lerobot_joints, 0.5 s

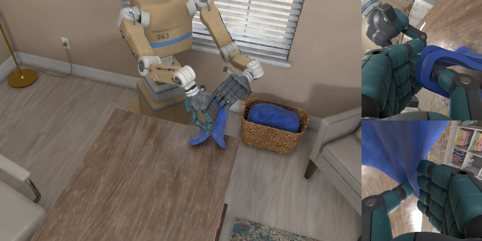R joints 78 19 48 30 -88 -32, 843 -148 965, 48 26 -84, 58 63 52, 3, tips 0 -27 178, 43 1 183, 14 1 183, -14 1 183, -43 1 183. L joints 57 14 65 84 -69 -36, 749 -33 992, 30 -94 -17, -40 4 -91, 2, tips 0 19 180, 43 -8 184, 14 -8 184, -14 -8 184, -43 -8 184. Torso joints 367. Camera 1728 -751 2145, -61 31 -73, 45 89 0
{"right_j1.pos": 77.9, "right_j2.pos": 18.6, "right_j3.pos": 47.8, "right_j4.pos": 29.7, "right_j5.pos": -87.8, "right_j6.pos": -31.8, "right_grip.pos": 2, "right_thumb_x.pos": 0.0, "right_thumb_y.pos": -26.9, "right_thumb_z.pos": 178.1, "right_index_x.pos": 42.7, "right_index_y.pos": 1.4, "right_index_z.pos": 182.8, "right_middle_x.pos": 14.2, "right_middle_y.pos": 1.4, "right_middle_z.pos": 182.8, "right_ring_x.pos": -14.2, "right_ring_y.pos": 1.4, "right_ring_z.pos": 182.8, "right_little_x.pos": -42.7, "right_little_y.pos": 1.3, "right_little_z.pos": 182.8, "left_j1.pos": 57.0, "left_j2.pos": 13.8, "left_j3.pos": 65.2, "left_j4.pos": 83.8, "left_j5.pos": -68.9, "left_j6.pos": -35.8, "left_grip.pos": 1, "left_thumb_x.pos": 0.0, "left_thumb_y.pos": 19.2, "left_thumb_z.pos": 180.5, "left_index_x.pos": 42.7, "left_index_y.pos": -8.4, "left_index_z.pos": 184.1, "left_middle_x.pos": 14.2, "left_middle_y.pos": -8.4, "left_middle_z.pos": 184.1, "left_ring_x.pos": -14.2, "left_ring_y.pos": -8.5, "left_ring_z.pos": 184.1, "left_little_x.pos": -42.7, "left_little_y.pos": -8.3, "left_little_z.pos": 184.1, "t1.pos": 367.3}

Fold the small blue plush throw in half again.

{"right_j1.pos": 78.6, "right_j2.pos": 18.2, "right_j3.pos": 46.7, "right_j4.pos": 31.0, "right_j5.pos": -82.9, "right_j6.pos": -32.1, "right_grip.pos": 0, "right_thumb_x.pos": 0.0, "right_thumb_y.pos": -7.8, "right_thumb_z.pos": 171.2, "right_index_x.pos": 42.7, "right_index_y.pos": -7.1, "right_index_z.pos": 178.9, "right_middle_x.pos": 14.2, "right_middle_y.pos": -7.1, "right_middle_z.pos": 178.9, "right_ring_x.pos": -14.2, "right_ring_y.pos": -7.1, "right_ring_z.pos": 178.9, "right_little_x.pos": -42.7, "right_little_y.pos": -6.5, "right_little_z.pos": 178.6, "left_j1.pos": 59.4, "left_j2.pos": 16.1, "left_j3.pos": 61.8, "left_j4.pos": 85.5, "left_j5.pos": -68.7, "left_j6.pos": -33.8, "left_grip.pos": 0, "left_thumb_x.pos": 0.0, "left_thumb_y.pos": -6.6, "left_thumb_z.pos": 168.5, "left_index_x.pos": 42.7, "left_index_y.pos": 3.2, "left_index_z.pos": 179.2, "left_middle_x.pos": 14.2, "left_middle_y.pos": 3.2, "left_middle_z.pos": 179.2, "left_ring_x.pos": -14.2, "left_ring_y.pos": 3.2, "left_ring_z.pos": 179.2, "left_little_x.pos": -42.7, "left_little_y.pos": 3.3, "left_little_z.pos": 179.1, "t1.pos": 367.3}
